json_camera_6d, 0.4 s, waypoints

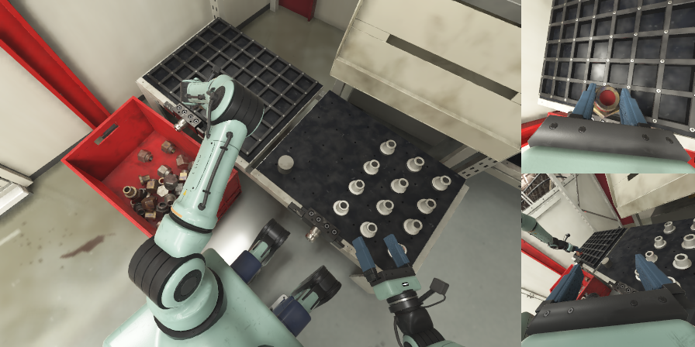R 278 167 667, -22 -80 55, 91 4 41, 94. L -190 -285 995, 1 -25 97, 67 72 18, 43. Camera 1273, 0 -36 -93
{"right": {"position": [0.278, 0.167, 0.667], "rotation": [0.353, -0.594, -0.723, 0.910, 0.036, 0.414], "gripper": 0.094}, "left": {"position": [-0.190, -0.285, 0.995], "rotation": [0.746, -0.642, -0.179, 0.666, 0.724, 0.179], "gripper": 0.043}}

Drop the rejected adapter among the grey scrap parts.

{"right": {"position": [0.278, 0.167, 0.667], "rotation": [0.352, -0.594, -0.723, 0.910, 0.035, 0.414], "gripper": 0.094}, "left": {"position": [-0.255, -0.183, 0.927], "rotation": [0.596, -0.780, -0.192, 0.803, 0.586, 0.111], "gripper": 0.034}}
